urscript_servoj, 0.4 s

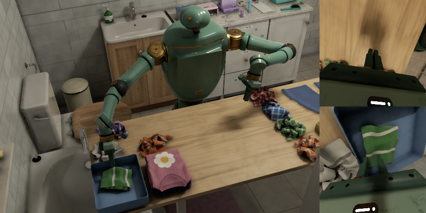R joints 75 58 -45 49 97 -88 -78, 613 -609 70, 37 -2 -93, 93 -5 37, 24. L joints 92 53 -73 125 122 -102 11, 445 164 138, 9 -26 -96, -100 0 -9, 4. Torso joints 237. Base. Camera 1736 -585 1243, -77 16 -62, 26 96 -7
servoj([1.3052, 1.0190, -0.7917, 0.8473, 1.6898, -1.5400, -1.3627]) # right
rq_move(199) # right
servoj([1.6111, 0.9306, -1.2762, 2.1735, 2.1311, -1.7832, 0.1987]) # left
rq_move(246) # left
set_torso([0.237])
set_base([0.000, 0.000, 0.0000])

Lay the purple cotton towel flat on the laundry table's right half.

servoj([1.3203, 1.0888, -0.7778, 0.9596, 1.7466, -1.6387, -1.2748]) # right
servoj([1.6113, 0.9297, -1.2766, 2.1721, 2.1315, -1.7837, 0.1986]) # left
rq_move(239) # left
